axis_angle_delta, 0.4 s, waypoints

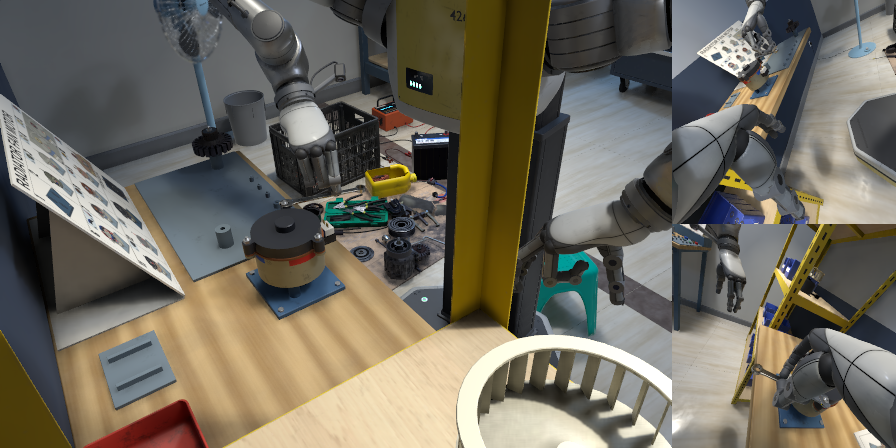R 419 16 106, -1 23 -97, 55 82 18, 0, tips 18 43 123, 20 60 124, 7 49 68, -11 47 61. L 330 369 52, 0 -1 -100, -47 88 0, 104, tips 9 10 133, 26 -112 134, 7 -112 135, -11 -43 71. Base. Camera 901 583 553, -53 -63 -56, -72 69 -8

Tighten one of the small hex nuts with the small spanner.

right position: 0.2 0.4 0.0; rotation: -0.01 0.03 -1.00 3.7; thumb: 0.1 0.9 -0.4; index: 0.1 -0.9 -0.5; middle: 0.0 0.0 0.0; ring: 0.0 -0.1 0.1
left position: 0.1 0.0 0.0; gripper: 10.3; thumb: 0.0 0.0 0.1; index: 0.0 0.0 0.0; middle: 0.0 -0.1 0.0; ring: 0.0 0.0 0.0
base: 0.0 0.0 0.0
